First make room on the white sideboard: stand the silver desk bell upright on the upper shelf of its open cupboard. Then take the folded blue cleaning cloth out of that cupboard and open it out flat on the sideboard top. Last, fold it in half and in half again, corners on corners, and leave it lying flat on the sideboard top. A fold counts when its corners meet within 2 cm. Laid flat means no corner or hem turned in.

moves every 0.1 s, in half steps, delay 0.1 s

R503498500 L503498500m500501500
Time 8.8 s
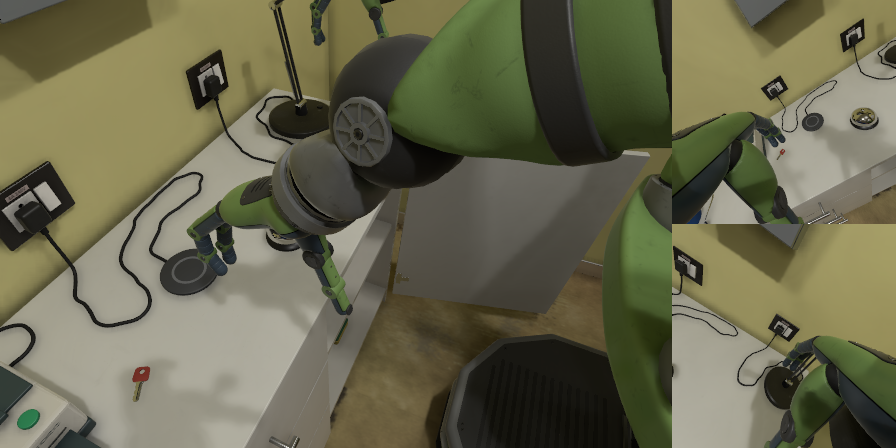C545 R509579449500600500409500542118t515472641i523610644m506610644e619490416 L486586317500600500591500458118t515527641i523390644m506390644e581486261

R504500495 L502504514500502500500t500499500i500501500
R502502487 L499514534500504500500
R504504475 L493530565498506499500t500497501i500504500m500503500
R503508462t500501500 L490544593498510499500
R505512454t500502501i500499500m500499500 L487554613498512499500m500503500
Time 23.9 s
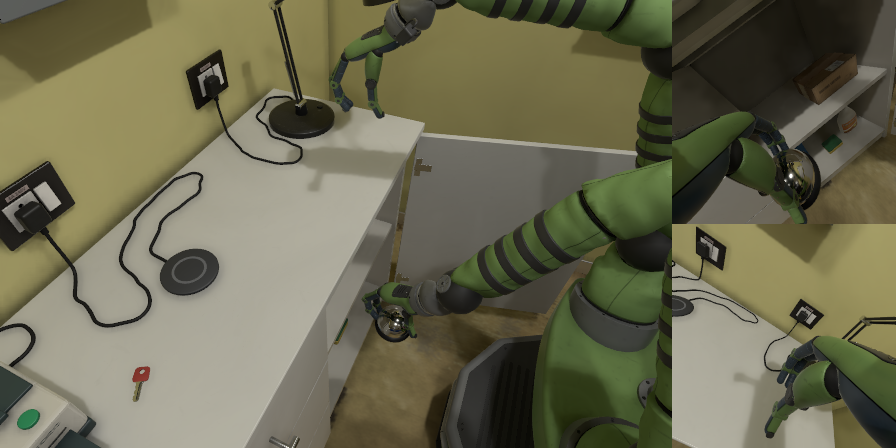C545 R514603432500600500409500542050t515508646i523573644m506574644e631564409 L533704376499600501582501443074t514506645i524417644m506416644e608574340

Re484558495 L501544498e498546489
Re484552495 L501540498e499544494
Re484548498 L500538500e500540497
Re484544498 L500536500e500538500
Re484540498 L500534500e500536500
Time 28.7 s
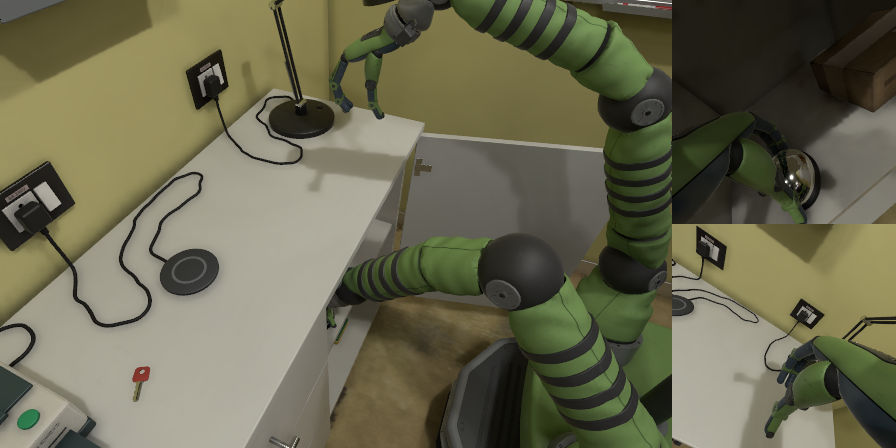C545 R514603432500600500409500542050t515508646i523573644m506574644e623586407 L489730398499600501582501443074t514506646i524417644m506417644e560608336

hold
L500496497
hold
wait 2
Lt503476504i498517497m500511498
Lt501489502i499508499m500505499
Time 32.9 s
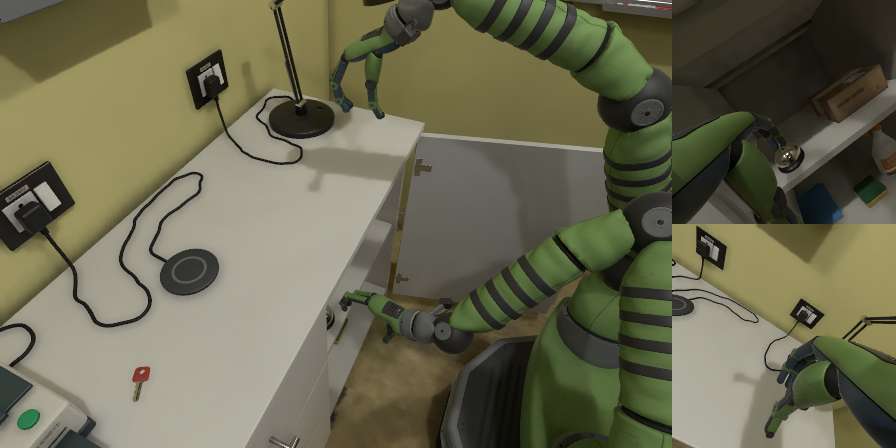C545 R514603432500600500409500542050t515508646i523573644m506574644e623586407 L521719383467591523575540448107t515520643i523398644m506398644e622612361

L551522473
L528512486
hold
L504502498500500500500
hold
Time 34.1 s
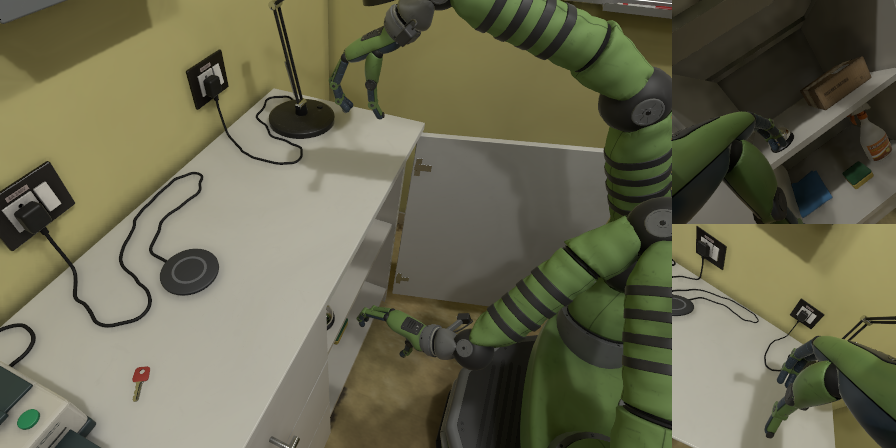C545 R514603432500600500409500542050t515508646i523573644m506574644e623586407 L529728379467592522576540449103t515518643i523400644m506400644e629620366

L496644495494490498500t500498500i500503500e452612567
L496648492494490498500t500498501i500505500m500509500e454618561
L498650493494490495500t500495499i500504500m501506500e466628555
L492650494494490495500t500492500i500505500m501505500e475636549
L485648496494490495500t500489499i500505500m500505500
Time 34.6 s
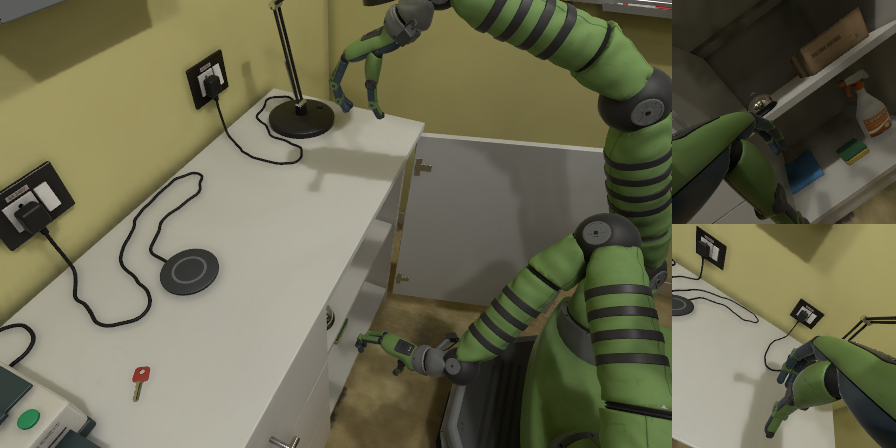C545 R514603432500600500409500542050t515508646i523573644m506574644e623586407 L528756378468593516580536452089t515513646i523409644m506409644e622643379

L466642505494490498500t500491500i500505500m500505500
L443630512494492498500t500494501i500505500m500505500
L416610522493494500500i500505500m500505500e426604514
L393586532t500496501m500502500e414582508
L377562540496500502500t500501500i500501500e404566500
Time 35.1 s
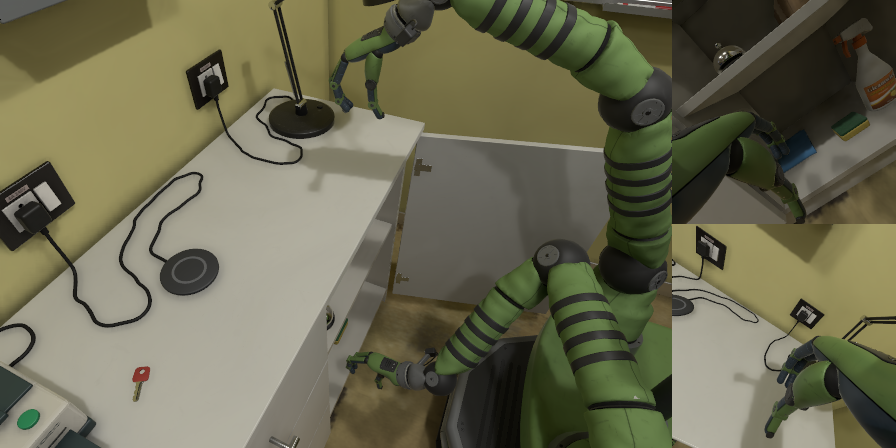C545 R514603432500600500409500542050t515508646i523573644m506574644e623586407 L520783379469595510584532455068t515500645i523417644m506417644e613667385

L366544544496502502500t500498501i500503500m500502500e396554494
L365532546496502502500t500501499i500501500m500501500e398542488
L366526544496502502500t500498500i500502500e398542483
L383520539498502503500t500501499i500499500
L407516530498502503500
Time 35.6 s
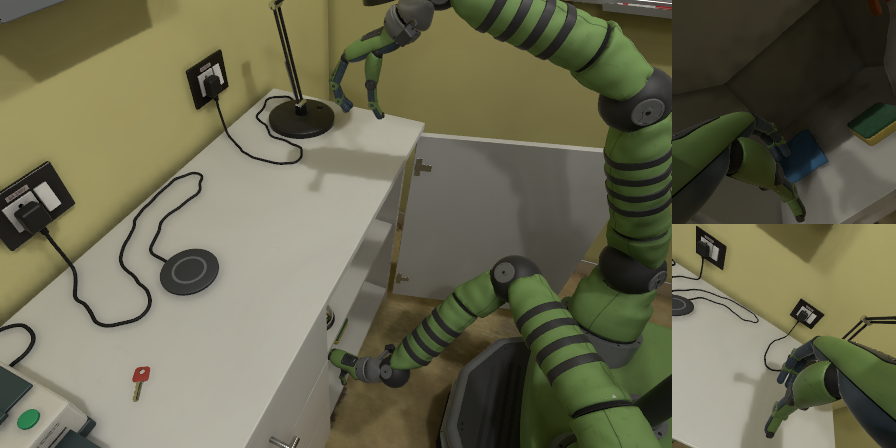C545 R514603432500600500409500542050t515508646i523573644m506574644e623586407 L498793386469595507583531454065t515499645i523420644m506419644e594678384

L440510520t500501500
L467504510
hold
hold
hold
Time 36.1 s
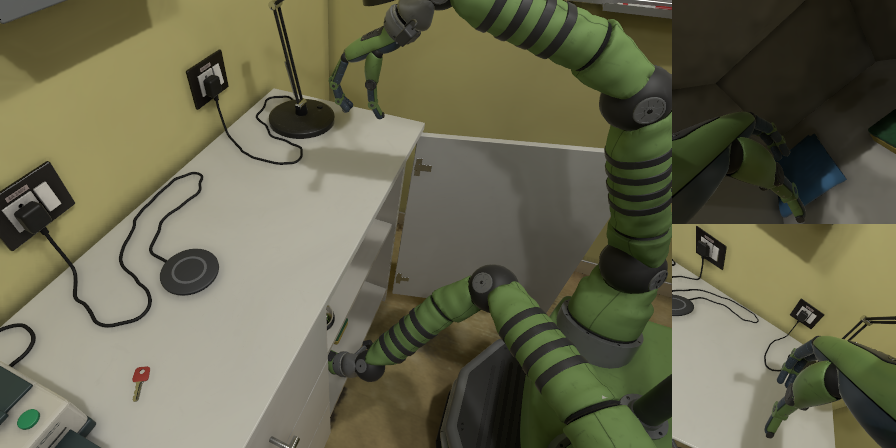C545 R514603432500600500409500542050t515508646i523573644m506574644e624585407 L483796391468595505583531453066t515500645i523419644m506419644e584682382

hold
hold
hold
L499498502
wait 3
L486512502
L470526507
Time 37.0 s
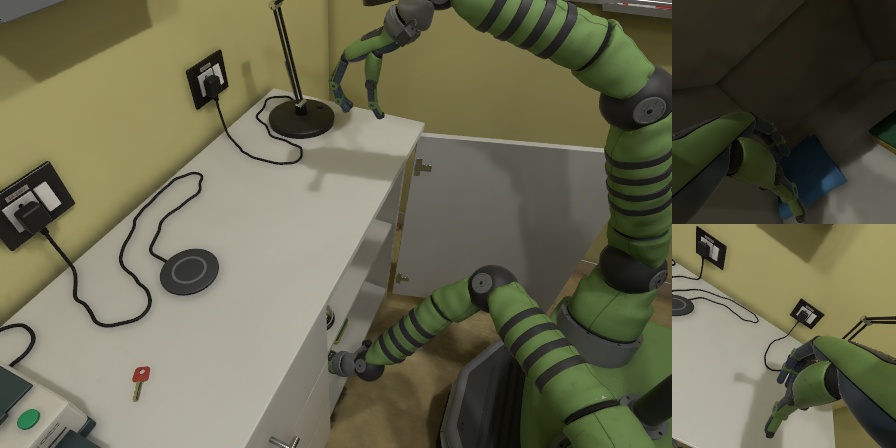C545 R514603432500600500409500542050t515508646i523573644m506574644e624585407 L482796392468594505583531453066t515500645i523419644m506419644e584682382

L454544511
L448556513e439548474
L456562512e435544470
L467564507e437544470
L481560505e451536473
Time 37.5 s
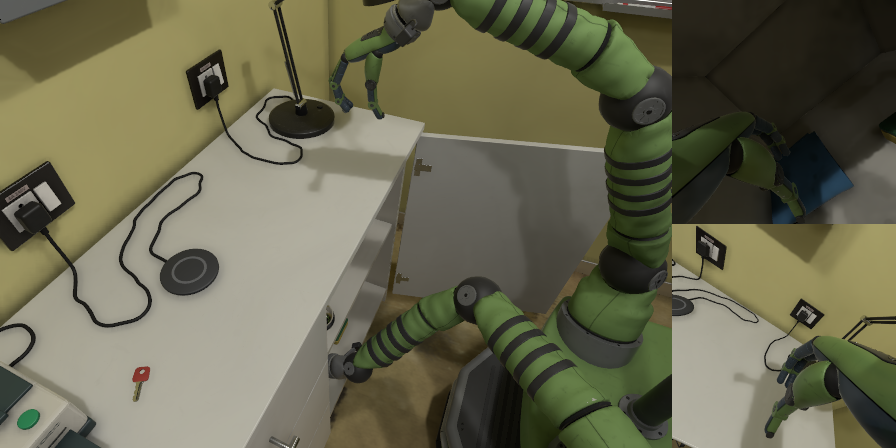C545 R514603432500600500409500542050t515508646i523573644m506574644e624586407 L475804394468595505583531453066t515500645i523419644m506419644e576689378

L490552503e460534477
L496532502e472520484
L500518500
L498504499
hold
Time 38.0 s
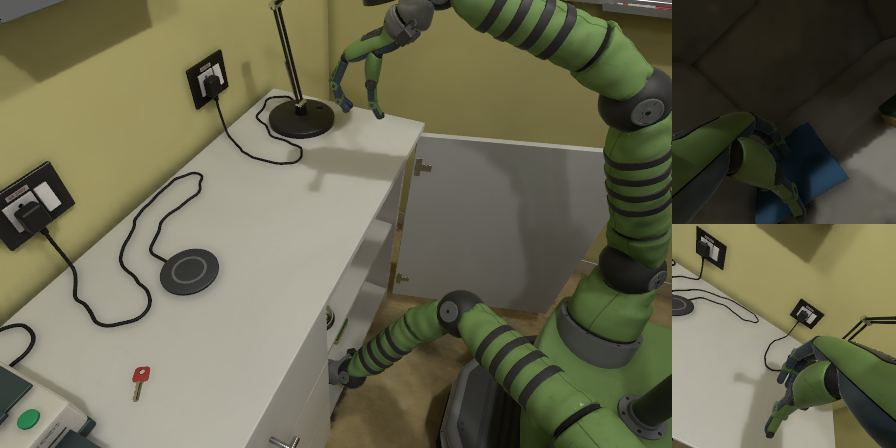C545 R514603432500600500409500542050t515508646i523573644m506574644e623586407 L472813394468594505583531453066t515500645i523419644m506419644e568694374

L500498500
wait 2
L500502500
L500508500e488502493
L500512500e486506492
L500512500e480504490
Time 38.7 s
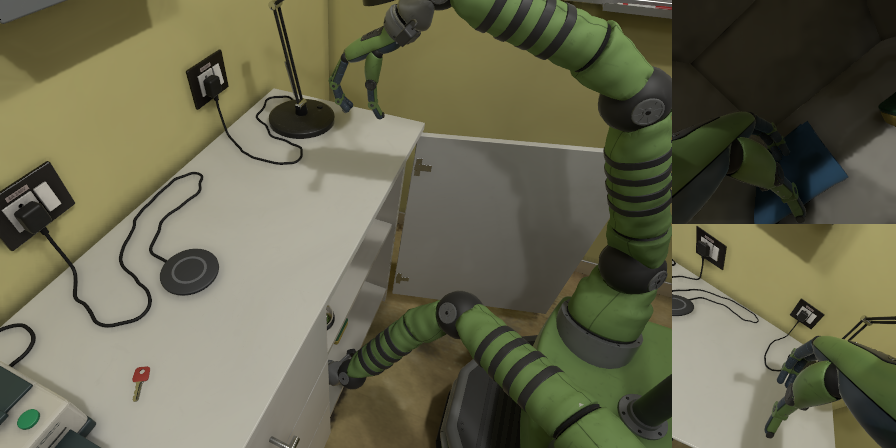C545 R514603432500600500409500542050t515508646i523573644m506574644e623586407 L472814394468594505583531453066t515500645i523419644m506419644e568695374

L500512500
L501512498
L501514498
L501514498e484510491
L501498498e500500500
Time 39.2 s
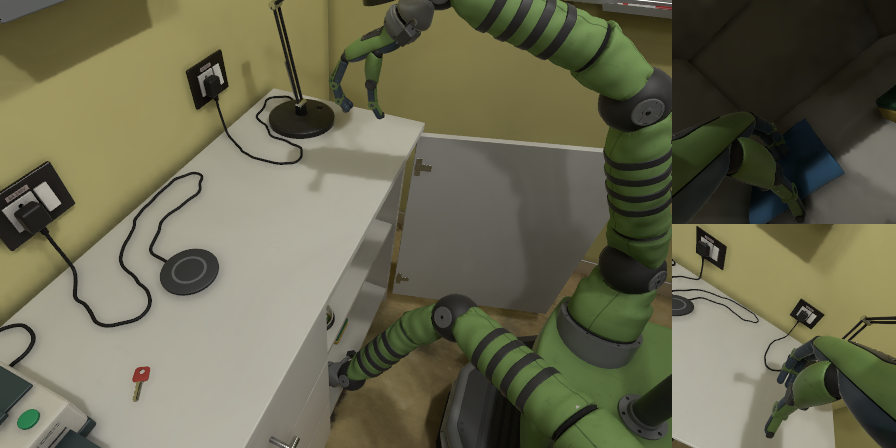C545 R514603432500600500409500542050t515508646i523573644m506574644e623586407 L472817394467594506583531453066t515500645i523419644m506419644e565695373

Lt501499500
hold
hold
hold
hold
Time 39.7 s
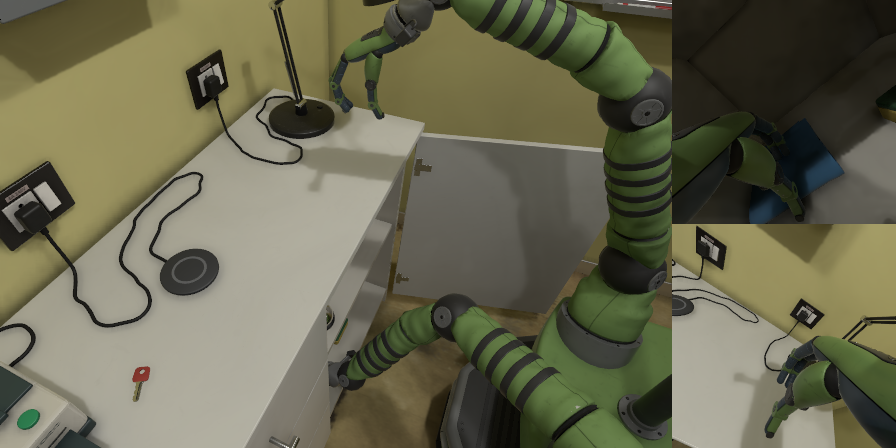C545 R514603432500600500409500542050t515508646i523573644m506574644e623586407 L472816394468595505583531453065t515499645i523419644m506419644e565695373

L504498498t500499500
L505500496t500494501i500504499m500502499
L506500495502502501500t500484503i499510498m500506499
L505502496t501481503i499513498m500507499
Lt501473502i499516497m500510499
L503500500t501477500i499514497m500511498
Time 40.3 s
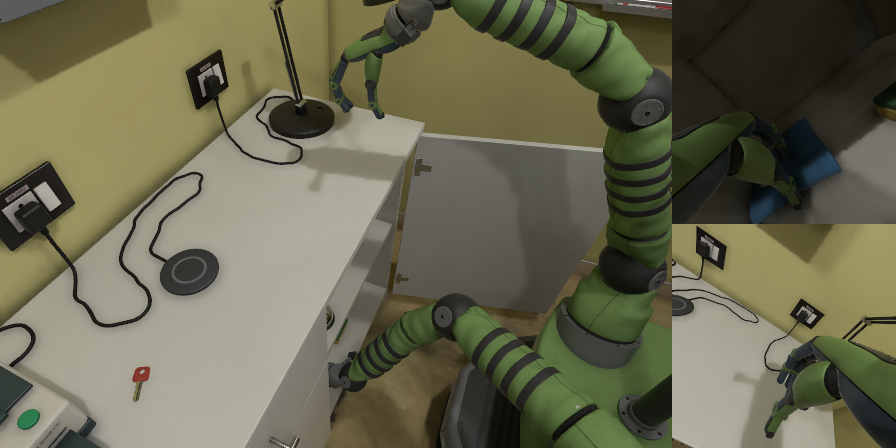C545 R514603432500600500409500542050t515508646i523573644m506574644e623586407 L473817394467594506582531453043t515485648i522429642m506424643e566695373

L503500500t501479498i499513497m500512498
Lt500491498i500508499m500509499
L501502498t500498499i501506501m500506501
L501502498t500500499m500504501
L502502497t499503500i500502501m500502501
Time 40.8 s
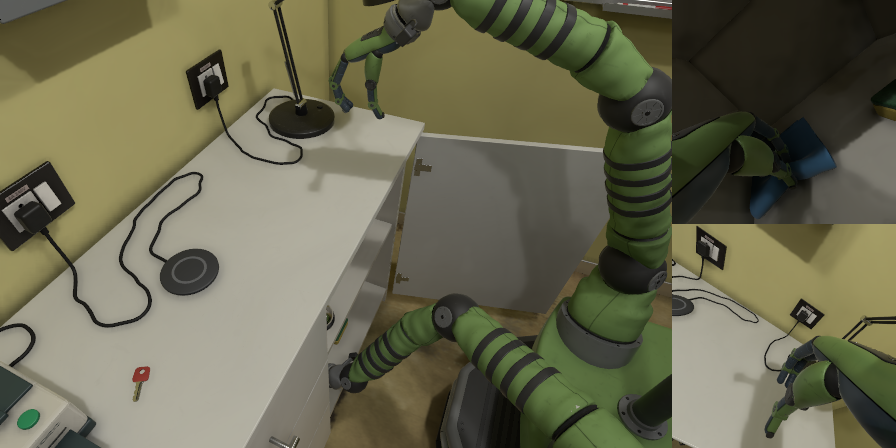C545 R514603432500600500409500542050t515508646i523573644m506574644e623586407 L473817394467594506582532452010t516466647i522442641m506439642e566695373

Lt499507500i500499501m500501501e491496496
L504502498t499510500i501497502m500499502
L502502497t500505499i501499501m500501501
Lt500499499i500499500m500499500
L502502497t501491500i499503499m500502499
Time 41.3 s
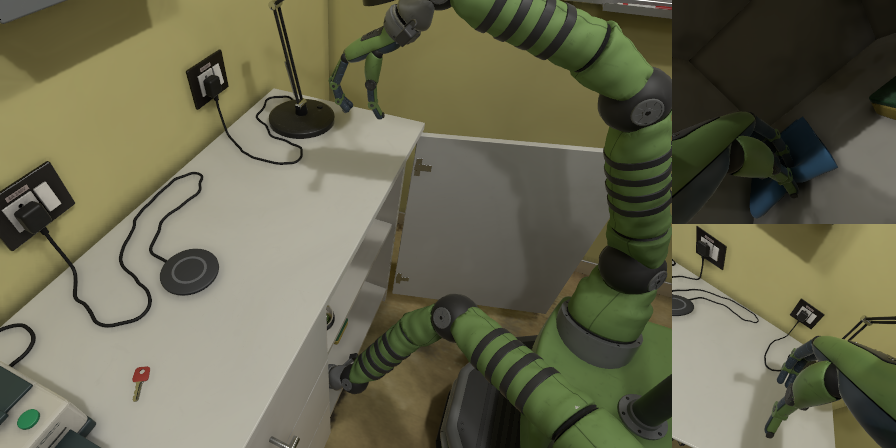C545 R514603432500600500409500542050t515508646i523573644m506574644e623586407 L474818393467594506582532452020t515476647i523442643m506440644e565695373

L504502498t501481499i498510496m500506497
L504504498t502471497i498516494m499510496
Lt502469495i498518493m499511496
Lt502470495i498519493m500511497
L502502497t502470494
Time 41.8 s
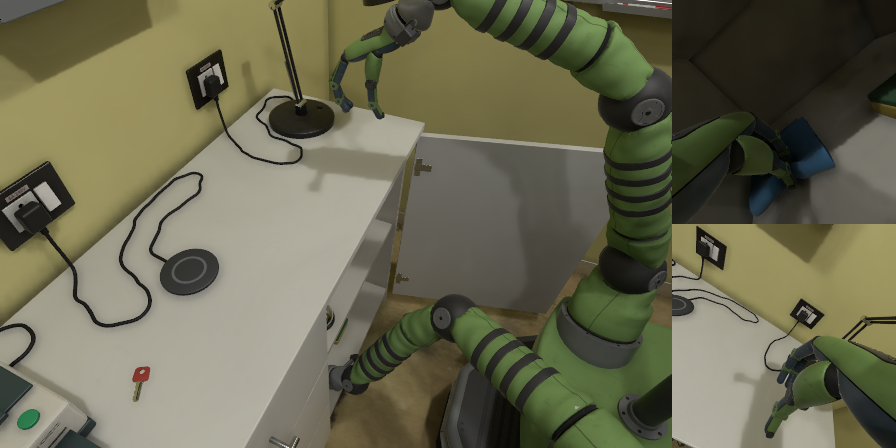C545 R514603432500600500409500542050t515508646i523573644m506574644e623586407 L474818393467594506582532452006t515465646i522445642m506443642e565695372

L502504497
Lt502469493i496519492m499511496
hold
Lt502468494
Lt503467494i497519492m500511496
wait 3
L508482499
L514458501
L522430504
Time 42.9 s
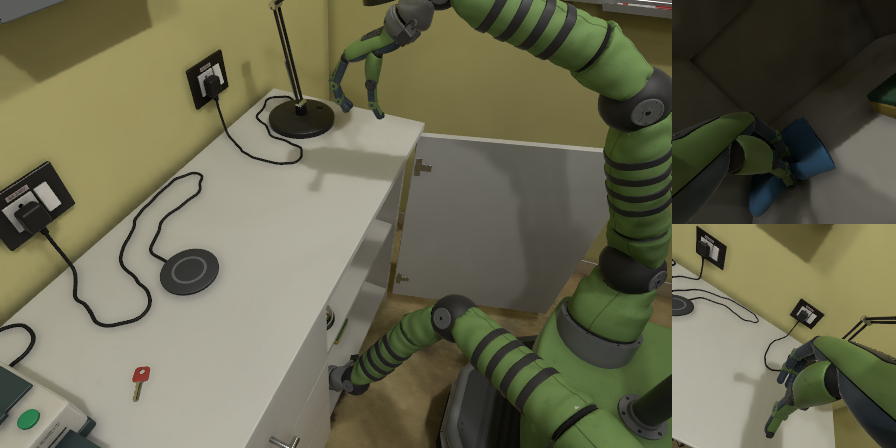C545 R514603432500600500409500542050t515508646i523573644m506574644e623586407 L475818393467594507582532453004t515465646i523447643m506445643e565695373

L526410505i497519492
L536400502
L548398496501500498500
L569406485502500497500e544396518
L588414474e551402516
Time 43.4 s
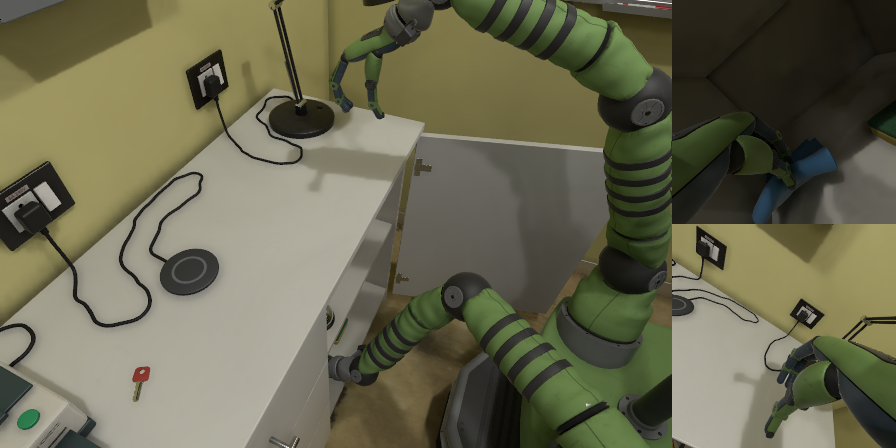C545 R514603432500600500409500542050t515508646i523573644m506574644e623586407 L480802393467594507582532453004t515466646i523447643m506446643e570678377

L603426463505500496500t502466494e559410515
L614434456505500496500e563420513
L621440453506500495500t502466493
L622440452506500495500
L619436452506500495500
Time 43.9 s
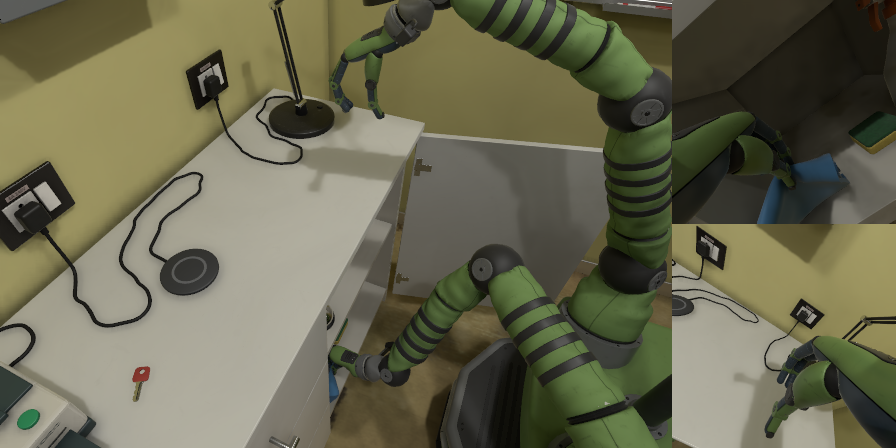C545 R514603432500600500409500542050t515508646i523573644m506574644e623586407 L500787387469594510583532454004t515466647i523448643m506446643e581661380

L615430454506500495500e559420495
L604416459505498494500e562408487
L592402465
L573386470500498493500
L555374477500498493500m499511496
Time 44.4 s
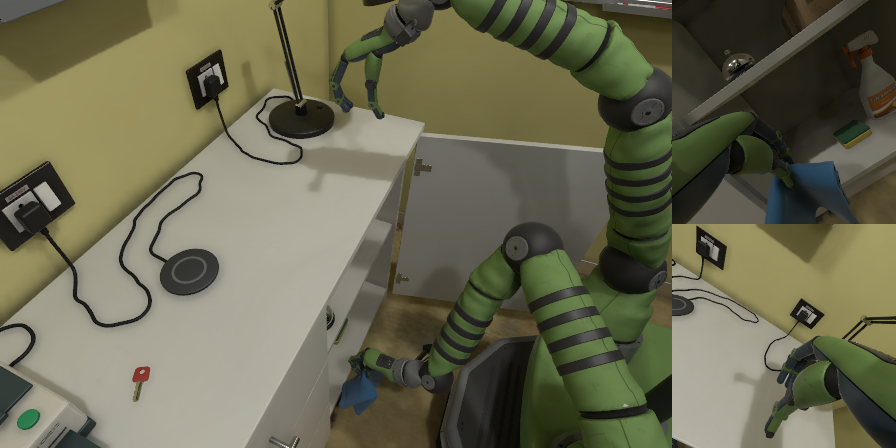C545 R514603432500600500409500542050t515508646i523573644m506574644e623586407 L522773378472595514584531455004t515466646i523448643m506446643e593644378

L536364485499498492500e548350423
L523360490498498493500
L515358494496498492500t503465493
L512358494496496492500
L509356494496496492500i496518491
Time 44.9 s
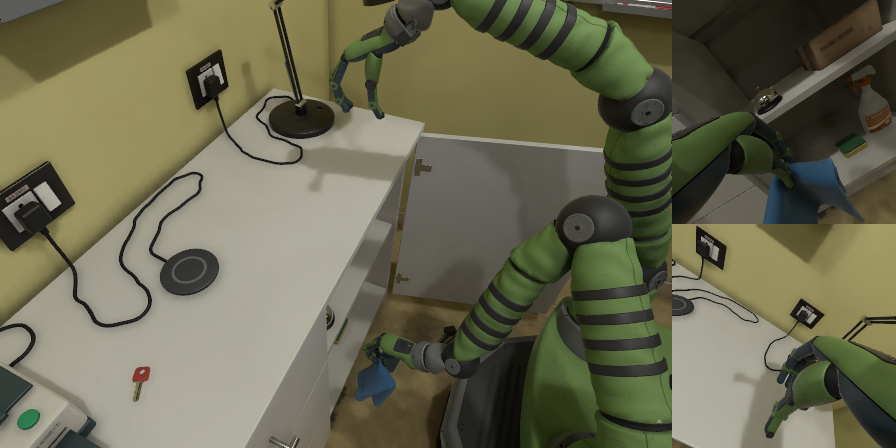C545 R514603432500600500409500542050t515508646i523573644m506574644e623586407 L530747375476596513586527456004t515467646i523448643m506447643e603616364

L511356496496498492500
L509356494496498492500
L509358494i497519492
L509360494496496495500
L511368496496496495500
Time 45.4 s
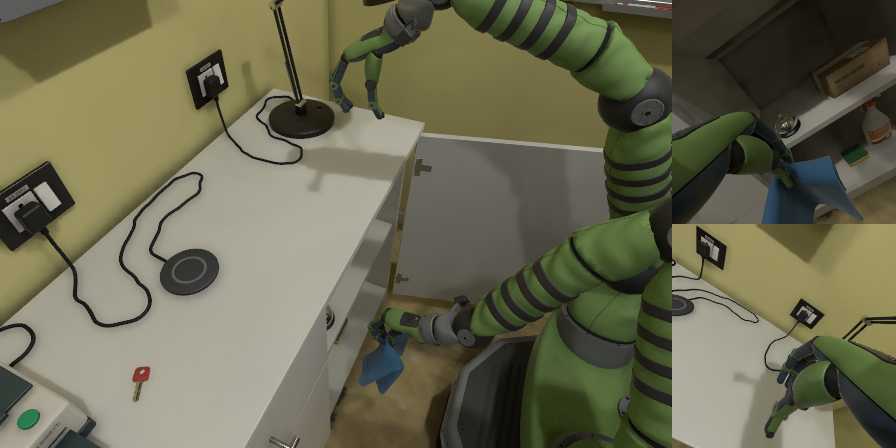C545 R514603432500600500409500542050t515508646i523573644m506574644e623586407 L531719374480598510588522457004t514466646i523448643m506447643e614592338

L510390497496498495500t503464493
L507416498
L505448496498500496500
hold
L501488498
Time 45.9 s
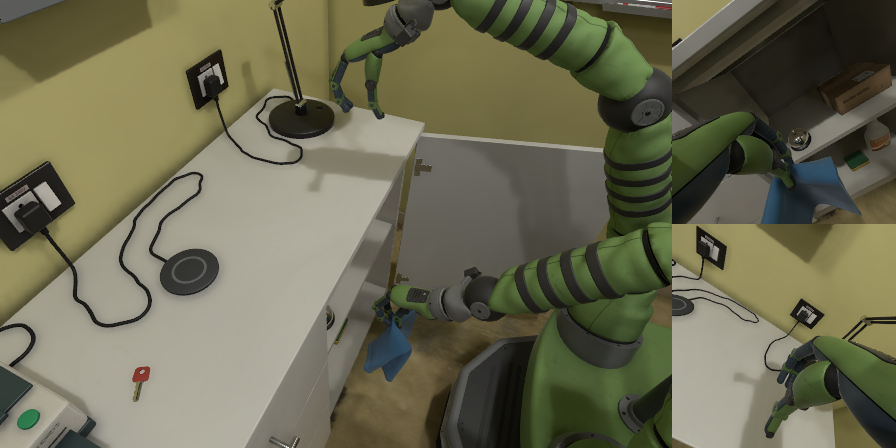C545 R514603432500600500409500542050t515508646i523573644m506574644e623586407 L533699374483598508589519458004t515466646i524449643m506447643e626586322

hold
hold
hold
hold
hold
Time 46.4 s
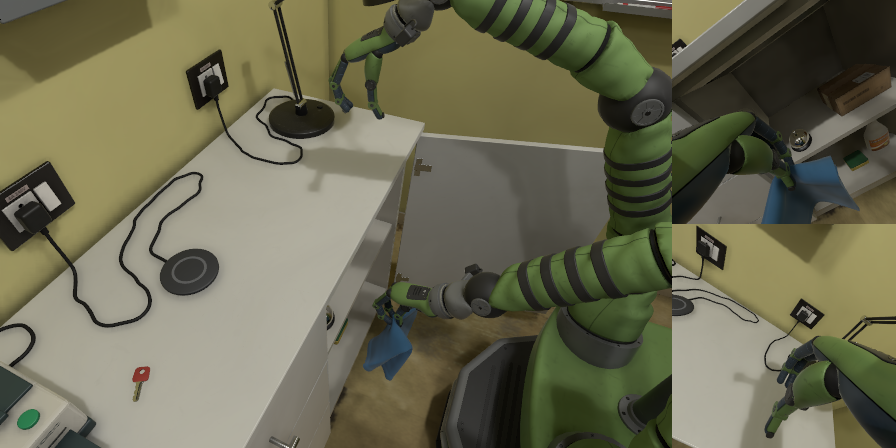C545 R514603432500600500409500542050t515508646i523573644m506574644e623586407 L533698374484598508589518458004t515466646i524449643m506447643e627585321

hold
L501496498
Re504492501 L501492498e504496505
L500486500e504490505
L500482500e502484504
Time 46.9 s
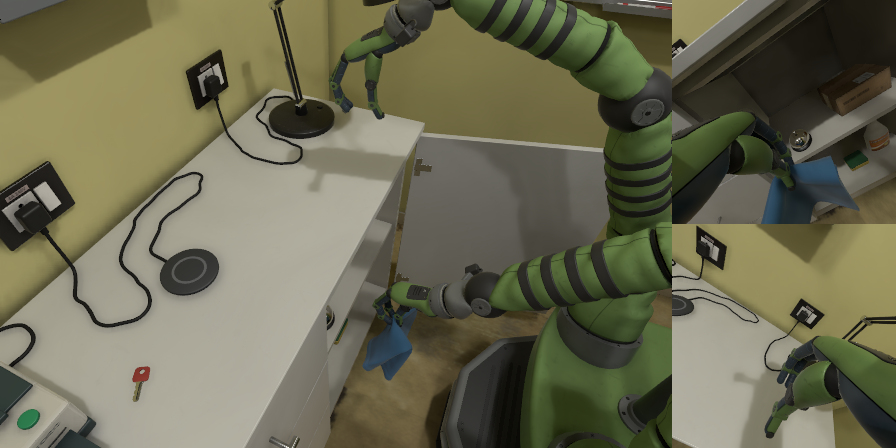C545 R514603432500600500409500542050t515508646i523573644m506574644e623586407 L533697373484598508589518458004t515466646i524449643m506447643e627585321

R501500498e512476501 L500478500e499480502
Re513470502 L501476498e498476499
Re514466501 L501470498e498470499
Re516460502 L501466498e498466499
Re516456502 L501462498e500462500
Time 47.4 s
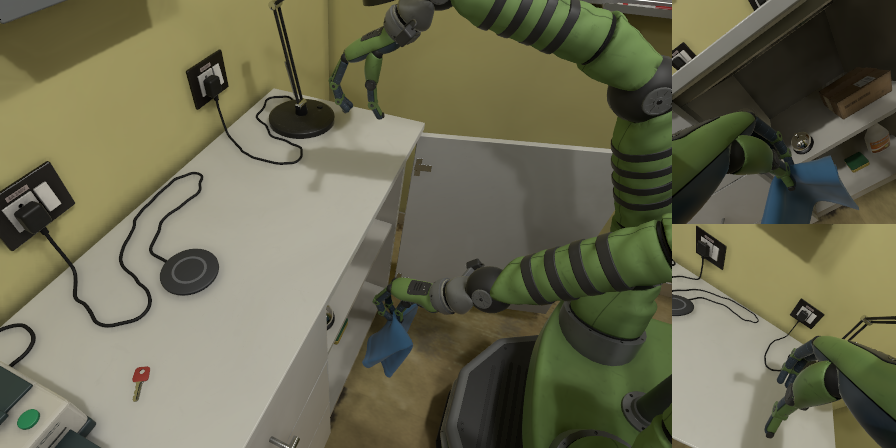C545 R514603432500600500409500542050t515508646i523573644m506574644e626581408 L533693374484598508589518458004t515466646i524449643m506447643e627581322

Re518452503 L501458498e500458500
Re516450505 L501454498e500454500
R501500498e516446505 L501450498e500452500
Re515444504 L501448498e498448499
Re515442504 L500446500e497446500
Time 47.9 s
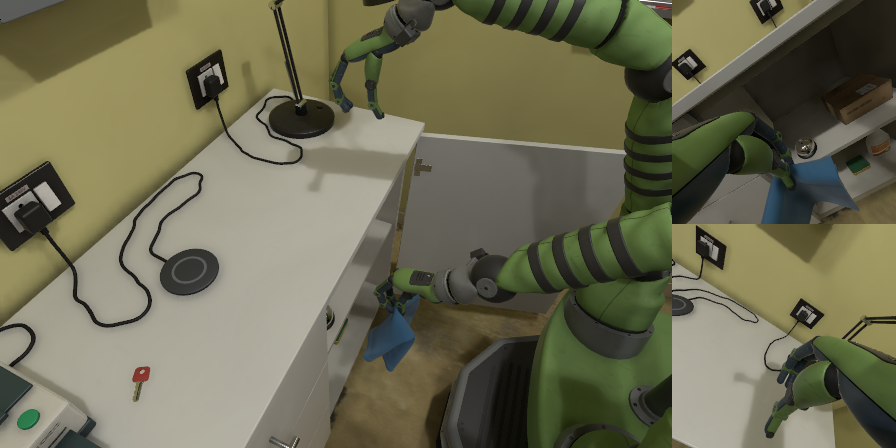C545 R514603432500600500409500542050t515508646i523573644m506574644e629572408 L533685373484598508589518458004t515466646i524449643m506447643e628573322

Re513440502 L502442501e498444499
Re512440504 L502440501e500442500
Re510440503 L503438500e501442498
Re508440503 L501436498e502442497
Re506442502 L501436498e502442497
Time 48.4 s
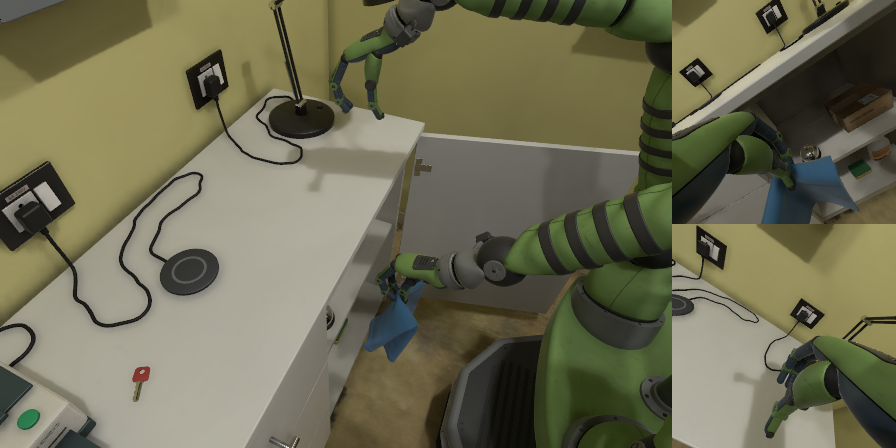C545 R514604432500600500409500542050t515508646i523573644m506574644e631560409 L533675374484598508589518458004t515466646i524449643m506447643e628562322

Re504442501 L501434498e501442496
Re503442502 L501434498e501442496
Re502442501 L501436498e501442496
Re502444501 L501438498e501442498
Re500444500 L501442498e499444502
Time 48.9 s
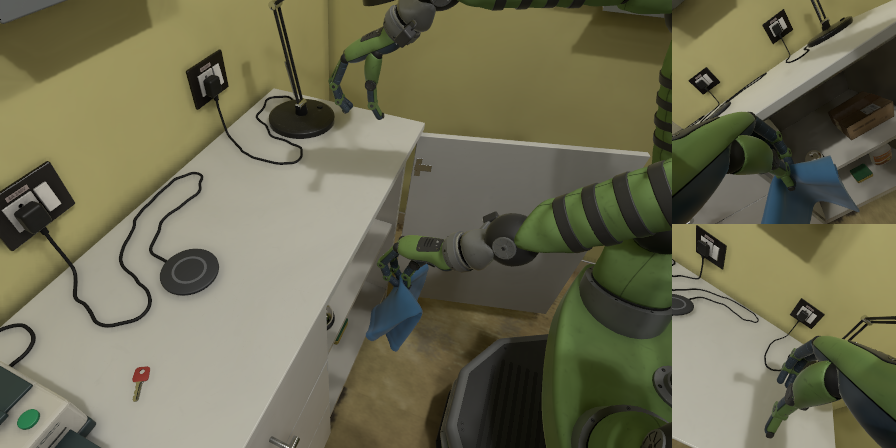C545 R514604432500600500409500542050t515508646i523573644m506574644e632549409 L533662374484598508589518458004t515466646i524449643m506447643e628551321

Re497444500 L501442498e499442502
Re496444499 L501440498e497442500
Re494444498 L501442498e497442500
Re494444498 L501442498e497442500
Re491444498 L500444500e496442502
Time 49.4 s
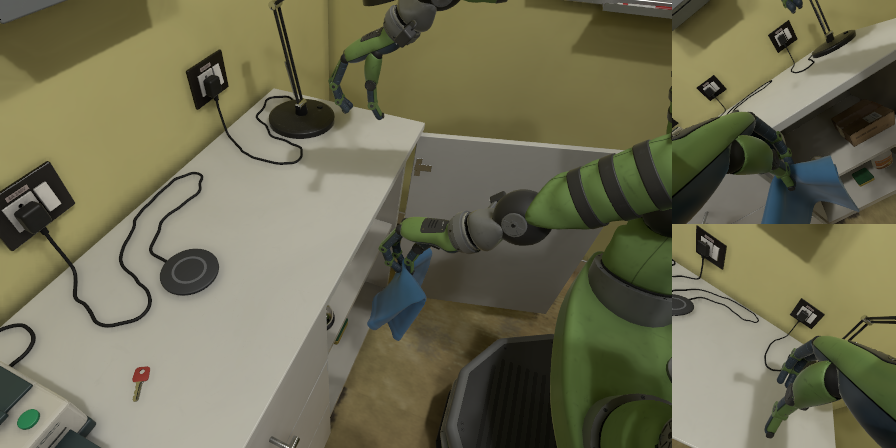C545 R514604432500600500409500542050t515508646i523573644m506574644e632538409 L533650374484598508589518458004t515466646i524449643m506447643e628540321

Re491444498 L501446498e496442502
Re490446497 L501448498e496444505
Re488446496 L501450498e495444506
R501496498e488450496 L501454498e495448506
Re488456496 L501458498e495454504
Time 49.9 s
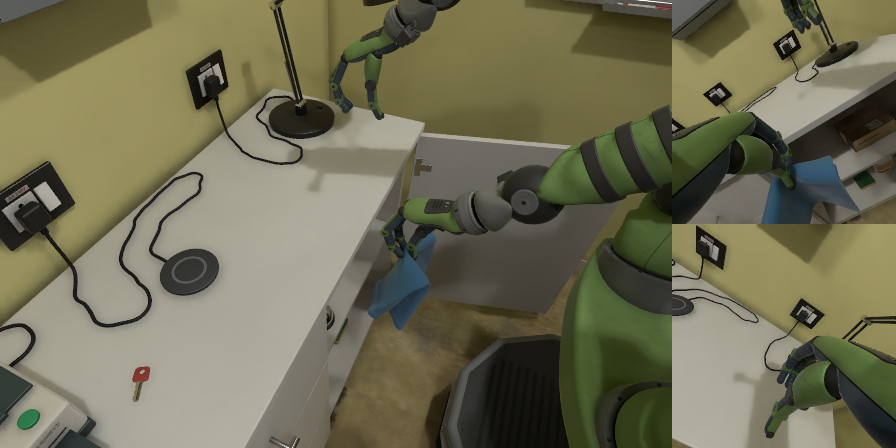C545 R514604432500600500409500542050t515508646i523573644m506574644e630527409 L533640374484598508589518458004t515466646i524449643m506447643e628529322

Re490464497 L501462498e497460500
Re491470498 L501464498e498466499
Re491474498 L501468498e498470499
L501472498e498476499
L501478498e498480499
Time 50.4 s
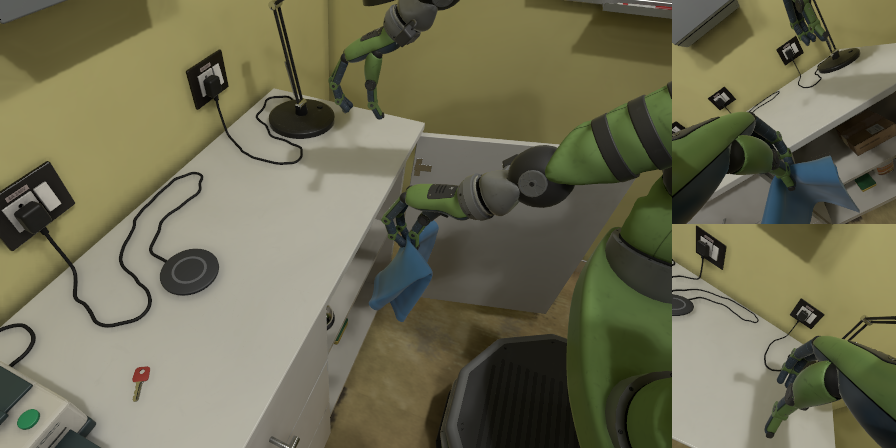C545 R514603432500600500409500542050t515508646i523573644m506574644e628519408 L533633374484598508589518458004t515466646i524449643m506447643e627521322

R501496498 L501484498e498486499
L501488498e498490499
Le498494499
hold
hold
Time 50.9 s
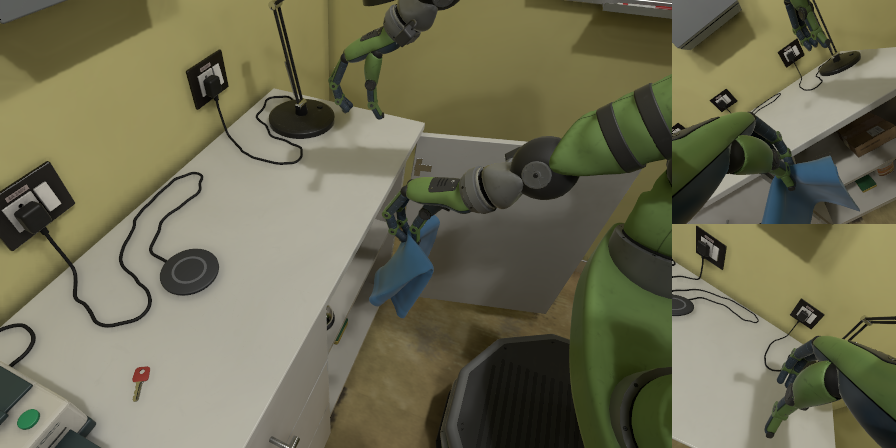C545 R514603432500600500409500542050t515508646i523573644m506574644e627517408 L533630374484598508589518458004t515466646i524449643m506447643e627518322

L497496500
L479494504500500497500
L454494511498500493500
L427492517496498489500
L403488522492498487500
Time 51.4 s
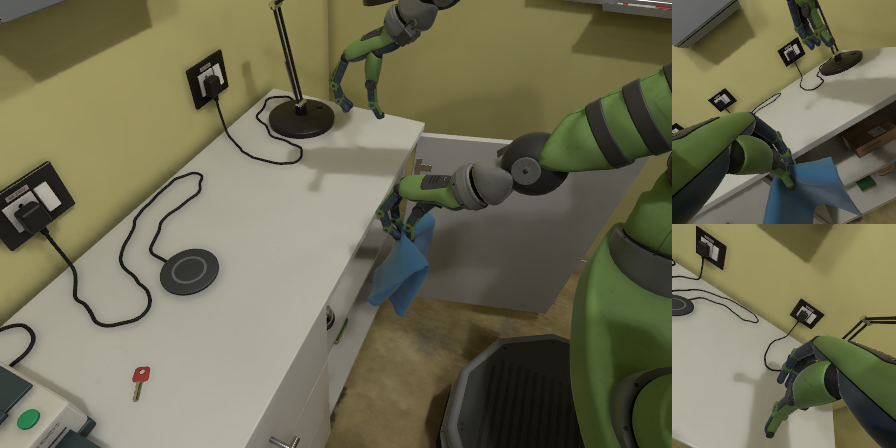C545 R514603432500600500409500542050t515508646i523573644m506574644e627517408 L529630375486599507589516458004t515466646i524449643m506447643e624517322

L392488526492500484500
L387488527492500484500e378510515
L388492528494500485500e381516518
L393494529494500485500e387524523
L396500531495500484500e389532527
